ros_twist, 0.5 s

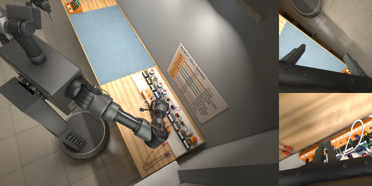R 378 -519 159, 16 3 -99, 64 76 13, 11. L 368 436 512, 0 0 -100, 0 100 0, 110. Base. Camera -103 -585 1360, 42 18 -89, 59 -80 11

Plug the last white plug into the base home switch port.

right_twist: {linear: {x: 0.145, y: -0.213, z: 0.033}, angular: {x: -0.64, y: -0.68, z: 0.27}}
right_gripper: {position: 0.000}
left_twist: {linear: {x: 0.000, y: 0.000, z: 0.000}, angular: {x: 0.00, y: 0.00, z: 0.00}}
left_gripper: {position: 0.110}
cmd_vel: {linear: {x: 0.000, y: 0.000}, angular: {z: 0.000}}
